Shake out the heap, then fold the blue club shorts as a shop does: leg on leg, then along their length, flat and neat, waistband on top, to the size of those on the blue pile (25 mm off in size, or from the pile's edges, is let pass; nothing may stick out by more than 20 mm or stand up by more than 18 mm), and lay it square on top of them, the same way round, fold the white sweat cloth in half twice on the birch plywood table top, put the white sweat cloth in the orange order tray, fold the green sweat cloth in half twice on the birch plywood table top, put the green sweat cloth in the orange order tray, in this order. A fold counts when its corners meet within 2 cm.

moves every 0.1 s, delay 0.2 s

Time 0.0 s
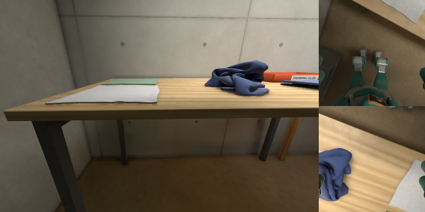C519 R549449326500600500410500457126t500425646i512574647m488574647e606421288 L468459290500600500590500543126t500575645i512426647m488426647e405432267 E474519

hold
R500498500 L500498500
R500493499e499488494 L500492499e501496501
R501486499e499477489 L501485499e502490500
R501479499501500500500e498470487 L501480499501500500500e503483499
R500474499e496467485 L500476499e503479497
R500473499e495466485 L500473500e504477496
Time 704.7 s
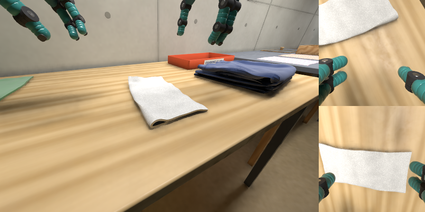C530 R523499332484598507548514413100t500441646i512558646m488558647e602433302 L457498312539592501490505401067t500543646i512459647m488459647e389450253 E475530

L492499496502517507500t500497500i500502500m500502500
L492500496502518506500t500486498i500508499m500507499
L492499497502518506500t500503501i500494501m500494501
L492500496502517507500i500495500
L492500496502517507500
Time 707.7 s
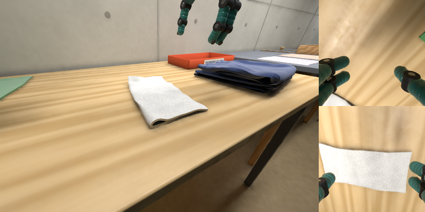C530 R523499332484598507548514413100t500441646i512558646m488558647e602433302 L429499302501600509418496556060t500539646i512462646m488462647e380449240 E475530

L491502498501519499500
L490503498501518499500
L490502499502518498500
L491502499502517498500
L493502499501515499500
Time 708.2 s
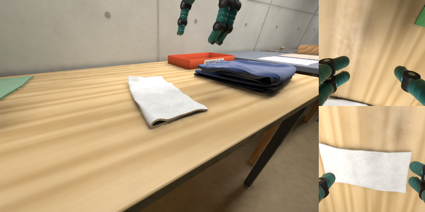C530 R523499332484598507548514413100t500441646i512558646m488558647e602433302 L424500301507599511442495581060t500539646i512462646m488462647e376450234 E475530

L495502499501511500500
L497501499501507500500
hold
L499500500500501500500
hold
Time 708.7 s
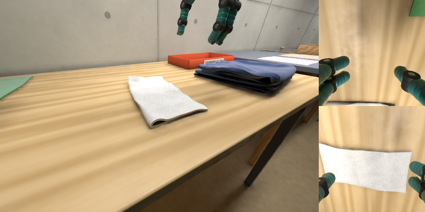C530 R523499332484598507548514413100t500441646i512558646m488558647e602433302 L421501301510599511458494590060t500539646i512462646m488462647e375452232 E475530

hold
hold
B499497500
B499491500
B498485500
B497479500
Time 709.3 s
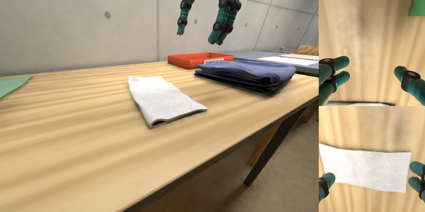C530 R525498332484598507548514413100t500441646i512558646m488558647e604433303 L423501301511599511458494591060t500539646i512462646m488462647e376452232 E475530

B497474500
L501500500 B496470500
B496468500
B496466500
B496465500
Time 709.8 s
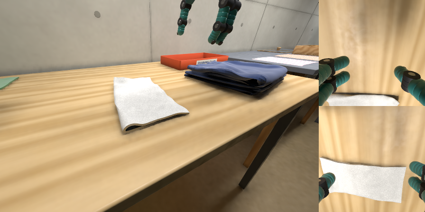C529 R524500334484598507550514415100t500441646i512558646m488558647e604434307 L423502300510599511455494589060t500539646i512462646m488462647e379453230 E475530

B495465501
B495467501
B496469500
B497473500
B497477500
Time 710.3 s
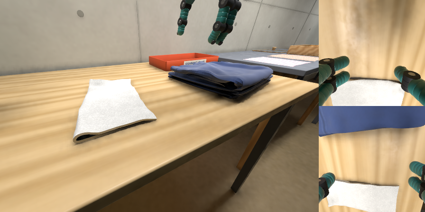C530 R525497333484598507548514414100t500441646i512558646m488558647e605432304 L424500301510599511457494590060t500539646i512462646m488462647e378450231 E475530

B498483500
B499488500
hold
hold
hold
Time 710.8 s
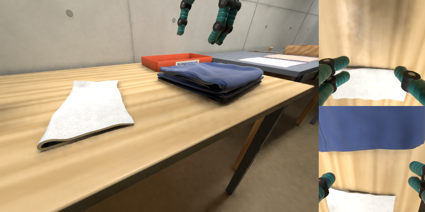C530 R518501331484598507549514414100t500441646i512558646m488558647e597435303 L416503298510599511456494590060t500539646i512462646m488462647e371454228 E475530

hold
hold
hold
E513501
E539503
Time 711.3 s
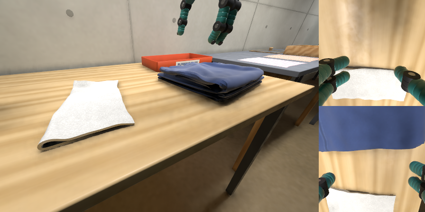C530 R518501331484598507549514414100t500441646i512558646m488558647e597435303 L416503298510599511456494590060t500539646i512462646m488462647e371454228 E475530

E568505
E586507
E584507
E560505
hold
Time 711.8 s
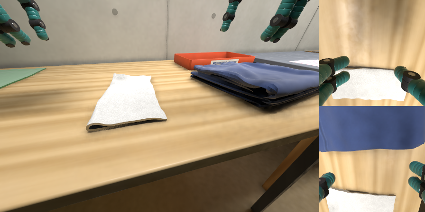C531 R548498321486598510527514405100t500441646i512558646m488558647e619432275 L442500314512599509479494598060t500539646i512462646m488462647e381451257 E494532

hold
hold
hold
hold
hold
hold
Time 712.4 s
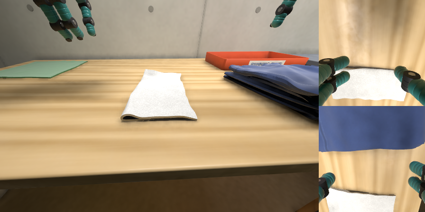C532 R564496312488598513507514401100t500441646i512558646m488558647e624431252 L458499326514599506499494600060t500539646i512462646m488462647e388449282 E500532

hold
R502499500
R504498500
R505498500501501499500
R507497500
R509496500501501499500e503497493
R511496501502501499500e503497492
R513495500502501499500e504498490
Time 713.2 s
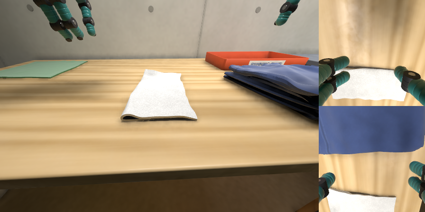C532 R567495312490598514507515401100t500441646i512558646m488558647e625430250 L458499326514599506499494600060t500539646i512462646m488462647e388449282 E500532

R515495499501502499500e505500490
R515494499502502499500e506501489
R516494499502502499500e507502488
R517495498502502500500e507503487
R517495498e507504487
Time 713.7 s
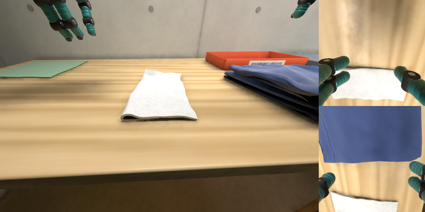C532 R575492312492598518504519402100t500441646i512558646m488558647e628431244 L458499326514599506499494600060t500539646i512462646m488462647e388449282 E500532

R516496498502501500500e507506488
R516497497502501500500e508508488
R515498496501501501500e508509488
R514499496501501502500
R511501497501500503500
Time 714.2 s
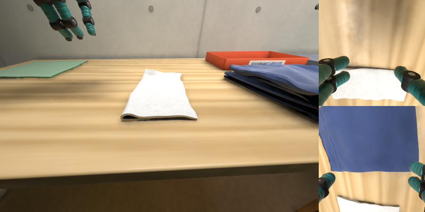C532 R583490311491597521501522402100t500441646i512558646m488558647e633434237 L458498326514599506499494600060t500539646i512462646m488462647e388449282 E500532

R509503497501499503500
R506504497501498504500e508518494
R502505498500497504500e509522496
R498506499500496505500e507524501
R495508500500495505500e505522503
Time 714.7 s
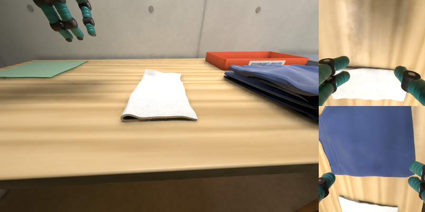C532 R588491309485596523501523403100t500441646i512558646m488558647e637444233 L458499326514599506499494600060t500539646i512462646m488462647e388449282 E500532

R491509500500494505500e504523505
R486508501500493505500e502525511
R482508502500491505500e501523513
R478508503500490505500e499522517
R475507503500488504500e497521521 Le500502500
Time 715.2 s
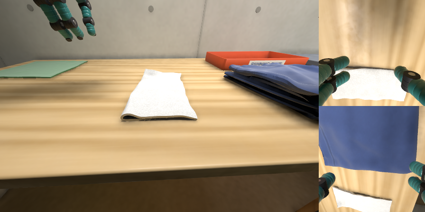C532 R582496309472594520512524404100t500441646i512558646m488558647e639456237 L458499326514599506499494600060t500539646i512462646m488462647e388449282 E500532

R471506503500487504500
R469504502500486503500
R467504501500486502500e491514527
R466502501501485501500e489508528
R465500500501484501500e487507529
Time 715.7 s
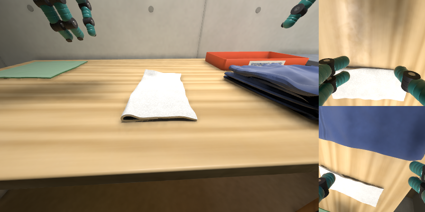C532 R568499310463592512532525408100t500441646i512558646m488558647e635466250 L458499326514599506499494600060t500539646i512462646m488462647e388450282 E500532

R465499498501483500500e485503530
R465499497501483498500e484501531
R466497496502484497500e483498530
R468496495503484497500e480494529
R471496494503484496500e481491526
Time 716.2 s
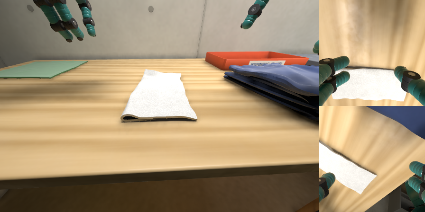C532 R549499309462593502558526423100t500441646i512558646m488558647e627468267 L458499326514599506499494600060t500539646i512462646m488462647e388450282 E500532

R473497494503484495500e479489526
R475497493503485494500e479486524
R478497493503486493500e479485522
R480496493503486493500e479484520
R482497493503487493500e481483517
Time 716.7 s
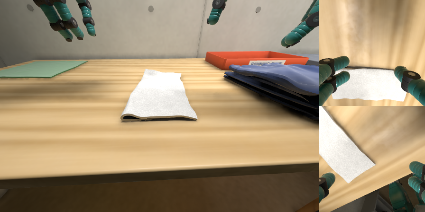C532 R534497305472596498580522445100t500441646i512558646m488558647e615461281 L458499326514599506499494600060t500539646i512462646m488462647e388450282 E500532

R485496493504488493500e482482514
R488497494504489493500e482482512
R490497495503490493500e483485511
R491498496503492494500e484486509
R493498496503493494500e486485507
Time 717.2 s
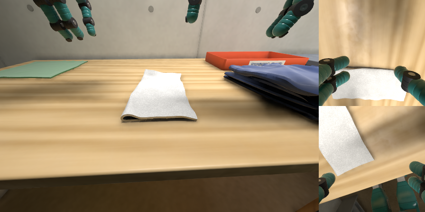C532 R526495302486599499593513466100t500441646i512558646m488558647e605452288 L458499326514599506499494600060t500539646i512462646m488462647e388450282 E500532

R495498497503493494500e488484505
R496498497502494495500e489487504
R496498498502496496500e491489503
R497499498502497496500e493492503
R498499499502497497500
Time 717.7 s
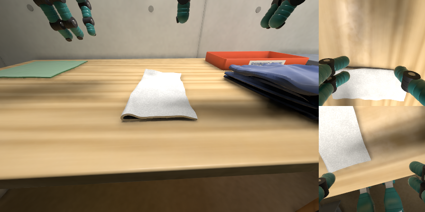C532 R523494300496600503598504479100t500441646i512558646m488558647e598444291 L458499326514599506499494600060t500539646i512462646m488462647e388450282 E500532

hold
hold
hold
R499506500500499500500t500502500i500498500m500498500
R497514499499497499500t500511500i500489500m500490500
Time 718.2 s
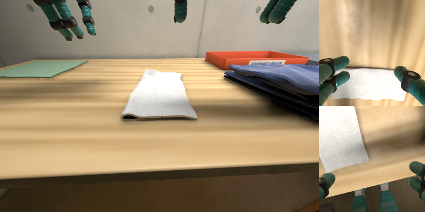C532 R522494300500600505598501482100t500441646i512558646m488558647e597443292 L458498326514599506499494600060t500539646i512462646m488462647e388450282 E500532

R496523499499496499500t500512500i500487500m500488500
R495529499498496500500i500487500m500488500
R495532499498496500500t500505500i500487500m500488500e498515504
R495532499499495500500t500504500i500488500m500488500
R495531500499495500500t500505500i500488500m500488500
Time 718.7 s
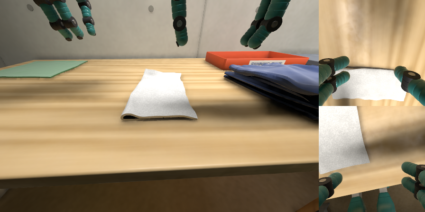C532 R520506299500600502599500489073t500453646i512542646m488544647e595450294 L458499326514599506499494600060t500539646i512462646m488462647e388450282 E500532

R495531499498495500500t500507500i500488500m500488500
R496524500t500509500i500488500m500488500
R497517499499498500500t500511500i500489500m500488500
R499509499t500512500i500495500m500495500
Rt500512500i500496500m500495500
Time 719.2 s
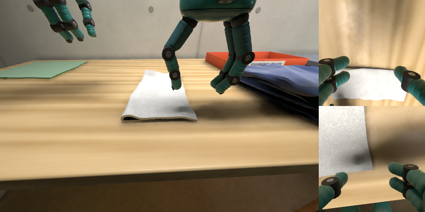C532 R518520299500600500600500495048t500462646i512526646m488528647e592459296 L458499326514599506499494600060t500539646i512462646m488462647e388450282 E500532

Rt500506500i500499500m500499500
Rt500507497i500492498m500492498
Rt500504500i500499500m500498500
Rt500508498i500495499m500495499
R500501500t500516495i500490497m500489497
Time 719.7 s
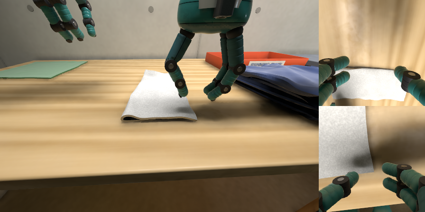C532 R518522299501600500600499496026t500476644i512519646m488520646e592459296 L458499326514599506499494600060t500539646i512462646m488462647e388450282 E500532

R500507501501500502500t500500501i500501500m500500501
R500514501501500503500i500505501m500505501
R500517501500500504500i500507502m500507502
R500517500500500504500t500497501
R500511500
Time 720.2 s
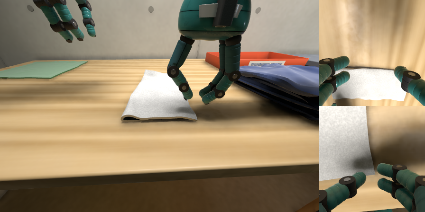C532 R518526299498600500600502496021t500480645i512518645m488518646e594463295 L458499326514599506499494600060t500539646i512462646m488462647e388450282 E500532

hold
R500500500
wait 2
R500501500
R500503500
R500504500
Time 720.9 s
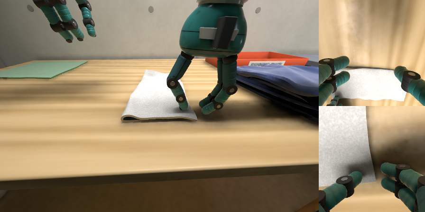C532 R518530299495600501600505496024t500479646i512520646m488520647e595465295 L458499326514599506499494600060t500539646i512462646m488462647e388450282 E500532

R500505500
R499504500
R499504501
R500504501
R500504500
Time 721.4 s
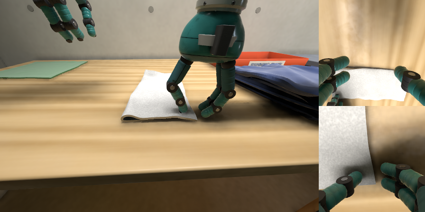C532 R517532299495600501600505496024t500479645i512520646m488520647e595466295 L458499326514599506499494600060t500539646i512462646m488462647e388450282 E500532

R500504500
R500500500
hold
hold
Rt500499501
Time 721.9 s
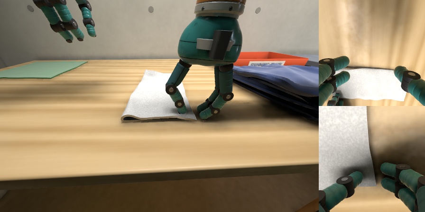C532 R517532299494600501600506496024t500479645i512520646m488520647e595466295 L458499326514599506499494600060t500539646i512462646m488462647e388450282 E500532

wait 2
Rt500505500i500496500m500495500
hold
Rt500506500m500495500
Rt500506500i500496501m500495500
Rt500505500i500496501m500495500
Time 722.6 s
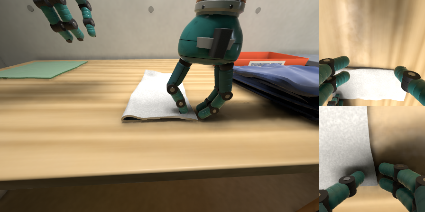C532 R517532299494600501600506496015t500484646i512516646m488515647e595466295 L458499326514599506499494600060t500539646i512462646m488462647e388450282 E500532

R501501500t500506500i500495500m500495500
Rt500506500i500494500m500495500
Rt500506500i500494500m500495500
Rt500506500i500494500m500494500
Rt500506499i500494499m500494499
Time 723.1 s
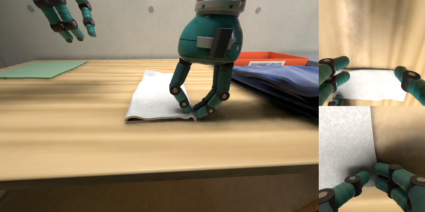C532 R517532299494600501600506496003t500490646i512510647m488509647e595466295 L458499326514599506499494600060t500539646i512462646m488462647e388450282 E500532

Rt500501499i500493499m500494499
Rm500493499
Ri500495500
Rt500511496i500495497m500493496
R500501500t500523489i500486492m500484491
Rt500532480i500479486m500476485
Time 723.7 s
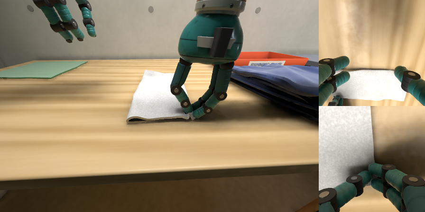C532 R517532299495600501600505496000t500490646i512503647m488505648e595466295 L458499326514599506499494600060t500539646i512462646m488462647e388450282 E500532

hold
Ri500483490
Rt500520486m500487492
R500498500
R499494500
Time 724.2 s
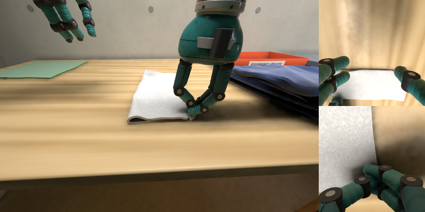C532 R517532299495600501600505496000t500503641i512497643m488495642e595466295 L458499326514599506499494600060t500539646i512462646m488462647e388450282 E500532

R498490500
R497488500
R497488499
R497488499
R498490500
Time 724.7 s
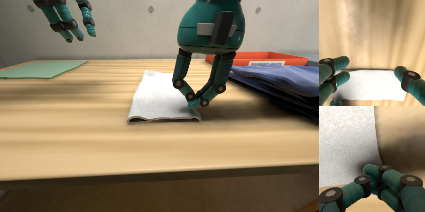C532 R516527299495600501600505496000t500503641i512497643m488495642e594464295 L458499326514599506499494600060t500539646i512462646m488462647e388450282 E500532

R499494500
Rt500508496i500494498m500497499
hold
Rt500505497i500497498m500499500
Rt500499501i500501501m500504502
Rt500498501i500502501
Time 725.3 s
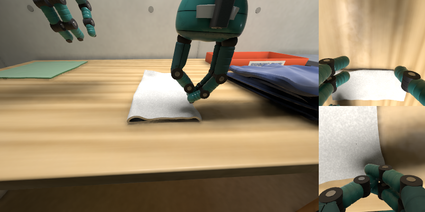C532 R516524299495600501600505496000t500501643i512500645m488497644e593462296 L458499326514599506499494600060t500539646i512462646m488462647e388450282 E500532

Rt500501500i500499500m500501501
Rt500497501i500502501m500504502
Rt500496501i500503501m500505502
Rt500494503i500504502m500507503
Rt500501500i500499500m500502501
Rt500503499i500498499m500500499
Rt500495502i500504501m500506502
Rt500494503i500504502
Rt500499500i500500501m500502501
Rt500501499i500498499m500500501
Rt500498501i500501501m500503502
Rt500498501i500501501
Rt500497501i500502501m500504502
Rt500494503i500504502m500507503
Rt500494502
Rt500495502i500503501m500506502
Ri500504501
Rt500499501i500501500m500503501
Rt500503499i500498499m500501500
Rt500503498i500497499m500499500
Rt500499500i500500501m500503501
Rt500498501
Rt500501500i500499500m500501501
Rt500500499i500500499m500502501
Rt500495502i500503501m500505502
Rt500497501i500502501
Rt500507497i500495498m500497499
Rt500507496i500494497m500497498
Rt500503499i500497499m500499500
Rt500498501i500501501m500503502
Rt500499500i500500501m500502501
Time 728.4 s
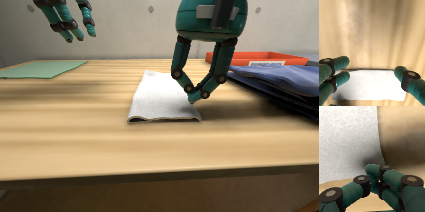C532 R516524299495600501600505496000t500501643i512500645m488498644e593462296 L458499326514599506499494600060t500539646i512462646m488462647e388450282 E500532

Rt500494503i500504502m500506503
Rm500507503
Rt500495502m500506502
Rt500495502m500506502
hold
Rt500497502i500502501m500505502
hold
Rt500496502i500503501
Rt500494502i500504501m500506502
hold
Rt500496502i500502501m500505502
Rt500504497i500496498m500498499
Rt500505497i500495498
R501501500t500502499i500497499m500499500
R503505500499499501500t500496501i500504501m500506502
R505510500499499502500t500484503i500515502m500517503
R506512499500500502500t500479503i500518502m500525503
R506511499500500502500t500477504i500520503
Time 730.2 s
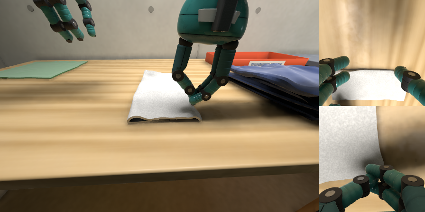C532 R517526299493600500600507497000t500500642i512501644m488498643e595464295 L458499326514599506499494600060t500539646i512462646m488462647e388450282 E500532

R504507499t500477505i500519503
R502502500500500501500i500510501
R500500500
Rm500502500
Rt500499500
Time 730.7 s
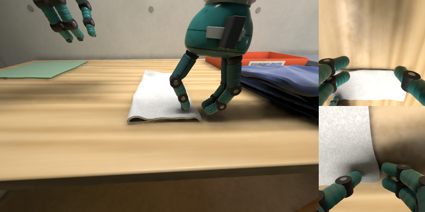C532 R519529299491600500600509497028t500477645i512522647m488522646e598466293 L458499326514599506499494600060t500539646i512462646m488462647e388450282 E500532

R500502500
R500504500
R499505500
R499505500
R499504500
R499504500
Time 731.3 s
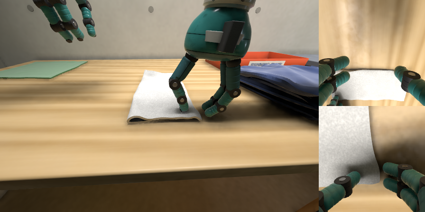C532 R518531299491600500600509497030t500476645i512523647m488523646e598467293 L458499326514599506499494600060t500539646i512462646m488462647e388450282 E500532

R500504500
R500505500
R500505500
R500500500
hold
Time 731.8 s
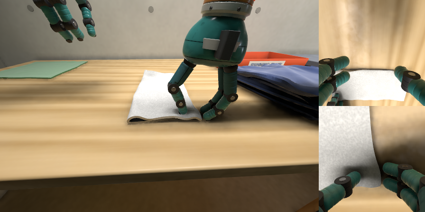C532 R518533299491600500600509497029t500476645i512523646m488523646e598468293 L458499326514599506499494600060t500539646i512462646m488462647e388450282 E500532

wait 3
Rt500499501
hold
hold
R500502500
hold
Rt500498500
hold
